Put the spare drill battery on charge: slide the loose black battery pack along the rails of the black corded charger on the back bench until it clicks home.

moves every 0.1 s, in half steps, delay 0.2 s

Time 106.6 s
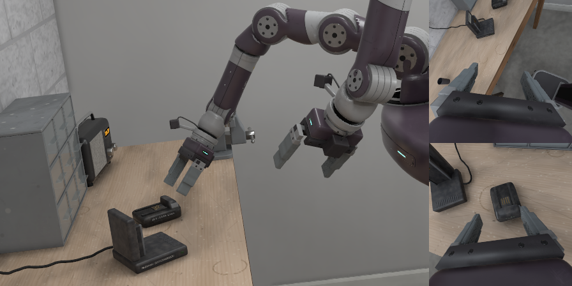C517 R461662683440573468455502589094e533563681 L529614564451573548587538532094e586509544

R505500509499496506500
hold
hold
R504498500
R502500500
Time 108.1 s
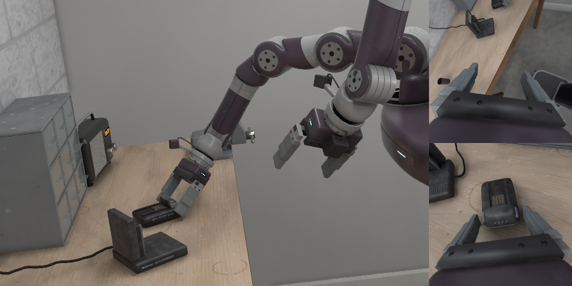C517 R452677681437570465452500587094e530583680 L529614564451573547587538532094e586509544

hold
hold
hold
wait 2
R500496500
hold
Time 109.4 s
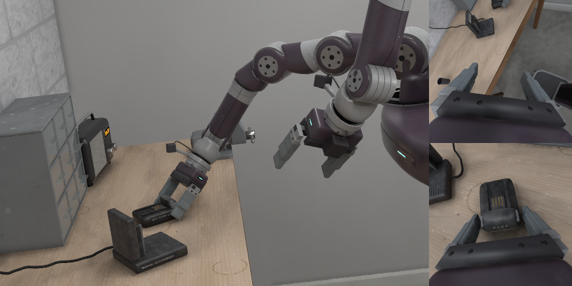C517 R451678681437570465452500588077e530585680 L529614564451573547587538532094e586509544

R502490498500500502490
R502476498500500500490
R502462500
R504458500500500502500
R504464498
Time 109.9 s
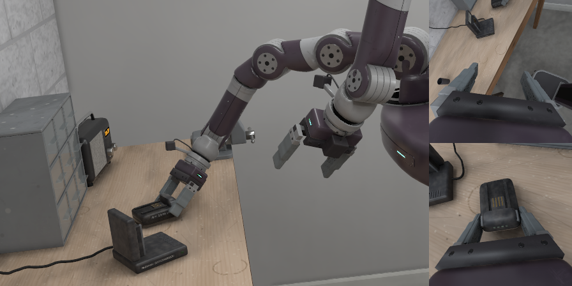C517 R451674681437570466452500588077e530581680 L529614564451573547587538532094e586509544

hold
hold
hold
R502494500
R504488500500500502500
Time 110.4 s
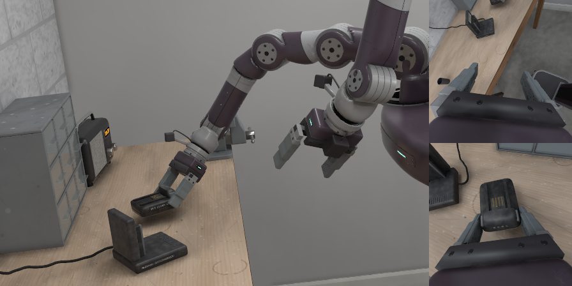C517 R451670681437570466452500588077e530577679 L529614564451573547587538532094e586509544

R506480497504500501500
R509464489516500502500
R514440480534502500500
R522426469550500496500
R531420460563498490500
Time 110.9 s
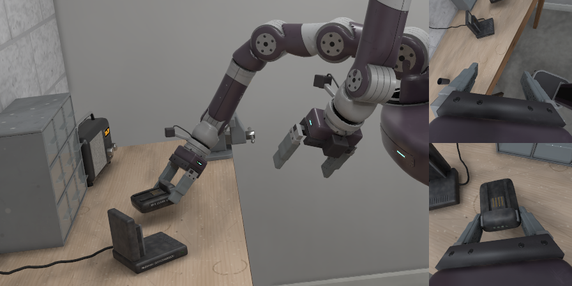C517 R453663679437574476453488587077e530565675 L529614565451573547587538532094e586509544

R541422453568494482500
R552432445565490472500
R555444441560488464500e523448405
R555456441558486461500
R555474439553486453500
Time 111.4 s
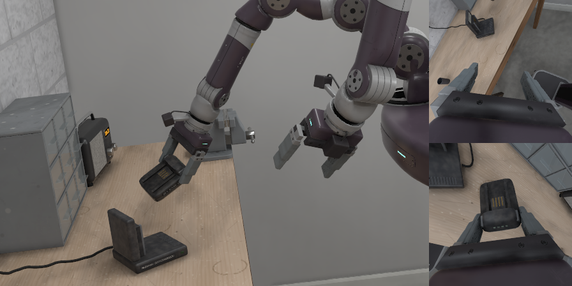C517 R464645668456587522439453564077e535541650 L529614564451573547587537532094e586509544

R551488441548486450500
R551506443542488445500
R552520445537490441500
R550530450529492440500
R543538456521494443500
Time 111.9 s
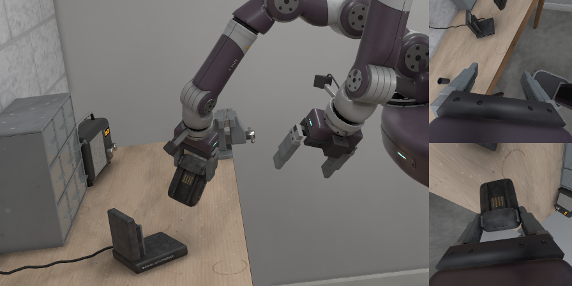C517 R478643652496583555412471537077e531547629 L529614564451573547587538532094e586509544

R533542470513496456500
R520544483507498475500
R509538493503500490500
R504524498
R504512501
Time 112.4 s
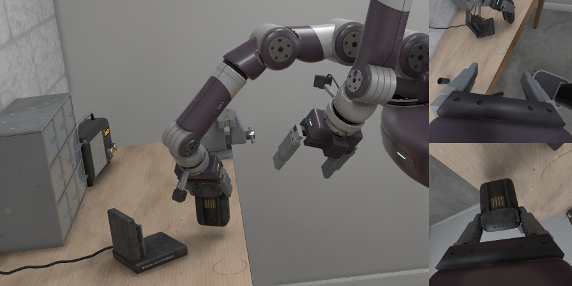C517 R485654644522574564406500533077e525568622 L529614564451573547587538532094e587509544

R502502502
hold
hold
hold
R504496500502500500500
hold
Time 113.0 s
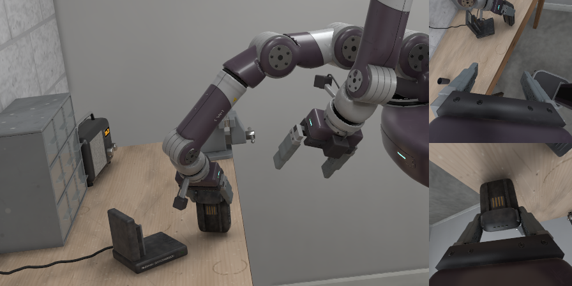C517 R485656645522574564406500533077e525570622 L529614564451573548587537532094e587509544

R502500500
R502506500
R502508502
R502508500
R502506500
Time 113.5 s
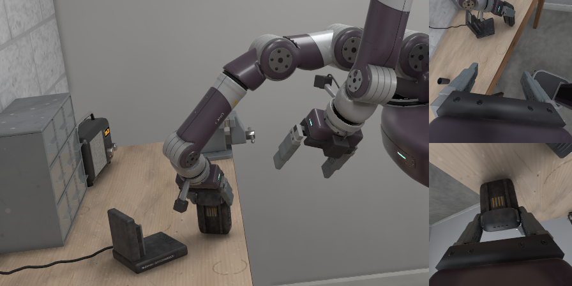C517 R485658644522573564406500533077e525572622 L529614564451573548587537532094e587509544

R502504500
R502496500
hold
R502496502
hold
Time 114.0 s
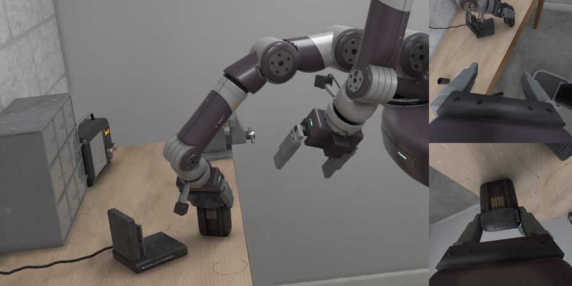C517 R485659644522573564406500533077e525573621 L529614564451573548587537532094e586509544

hold
hold
R502498502500500500517
hold
hold
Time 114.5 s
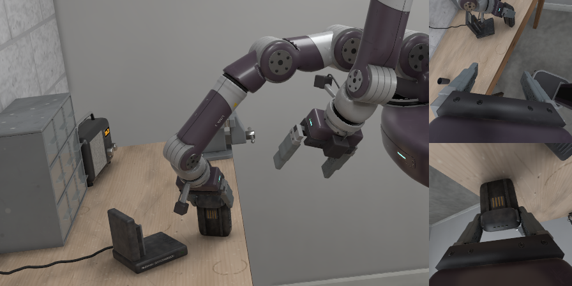C517 R485658644522574564406500533094e525572622 L529614564451573548587538532094e587509544

hold
R502494500
R502482500
R502464498500498500500
R501444494500494500500
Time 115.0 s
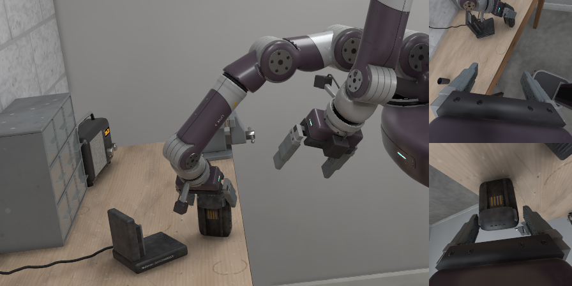C517 R485657644522573564406500533094e525571622 L529614564451573548587537532094e586509544

R503434488502482500500
R502438480504464500500
R503452477506448499500
R506472485508436499500
R509486493510430501500
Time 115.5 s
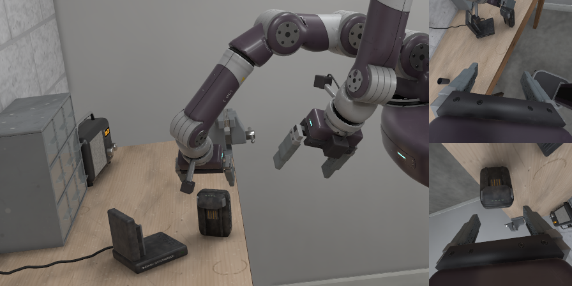C517 R484643640505572569400499507094e531554618 L529614564451573548587537532094e586509544

R510494499508428503500
R510498503508428503500
R511498505508428503500
R511498507506428503500
R511500509506428503500
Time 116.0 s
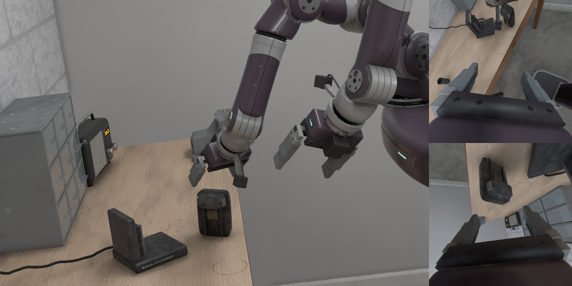C517 R485641640461566564415500448094e539542616 L529614564451573548587537532094e586509544

R509500509507428505500
R505498509505426505500
R503498510502426504500
R501498510500426502500
R499498510500426502500
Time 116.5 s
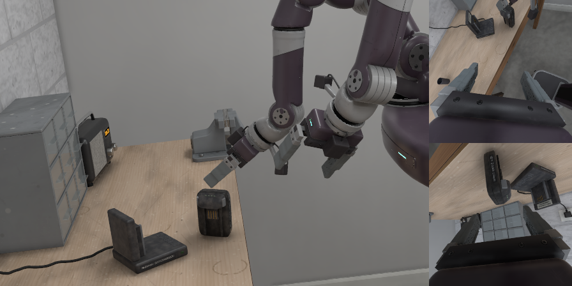C517 R487641642425562520475501403094e546536633 L529614564451573548587537532094e586509544

R497498512500426502500
R496496513500426502500
R496494513502424502500
R494496513502424502500
R492498513500426502500
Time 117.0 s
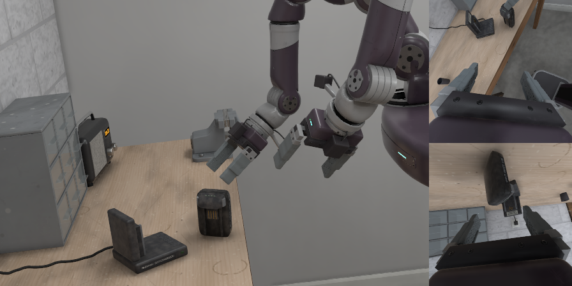C517 R487641643429562466543500410094e545537658 L529614564451573548587538532094e586509544

R489500511500428502500
R489504511500428502500
R493508509502436502500
R497510506502454502500
R500506502500474502500
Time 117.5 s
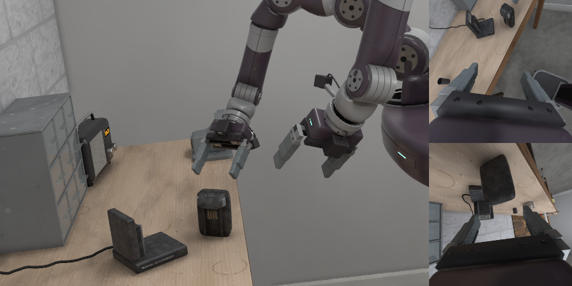C517 R486642645466562429590500456094e539546672 L529614564451573547587538532094e586509544

R502502500500488500500
R502498500
hold
hold
R499504492
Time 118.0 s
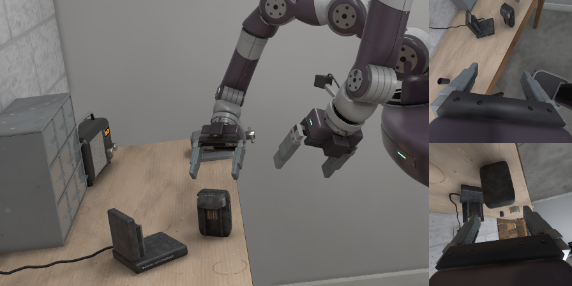C517 R486644646475562425595500468094e536550673 L529614564451573547587538532094e586509544

R498514482
R497526474500500502500
R494536470
R497542474
R498544482
R499538490
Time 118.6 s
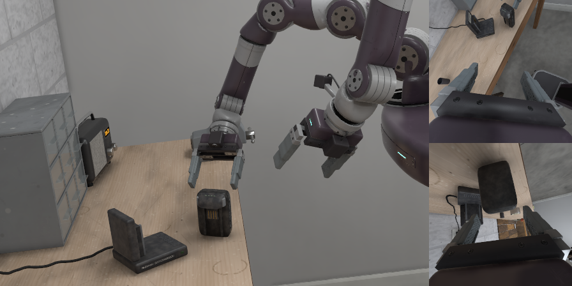C517 R484651640475562425595500468094e533556670 L529614564451573547587538532094e586509544

R499528492
R501516496
R502508498
hold
hold
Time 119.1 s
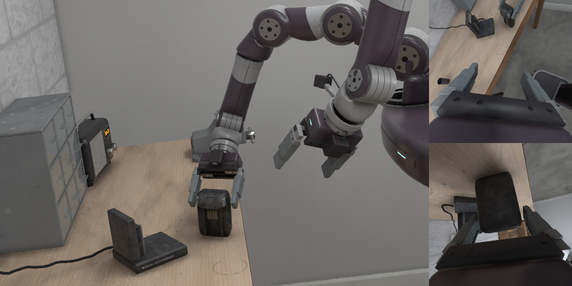C517 R483659638474562425595500468094e531562670 L529614564451573547587538532094e586509544

hold
R502498498500500500460
R502498498500500500460
R502498500500500500460
R502498500500500502490
R502490500500500502490
